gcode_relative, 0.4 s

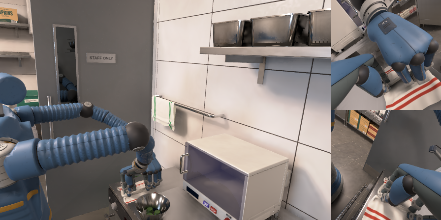R 614 8 27, 0 0 -100, -4 100 0, 0, tips 27 62 199, 37 86 200, 7 84 200, -22 81 194. L 756 4 27, 0 0 -100, -4 100 0, 0, tips 27 -62 198, 37 -86 200, 7 -82 199, -22 -81 194. Camera 90 -1157 859, 54 81 -23, 84 -54 4

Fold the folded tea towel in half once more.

T1 G91 G1 X-0.3 Y0.5 Z3.5
T1 M100 (thumb) 1.6 13.8 -7.0
T1 M100 (index) -0.3 -8.1 -3.7
T1 M100 (middle) 0.1 -3.9 -2.1
T2 G91 G1 X0.0 Y0.2 Z4.3
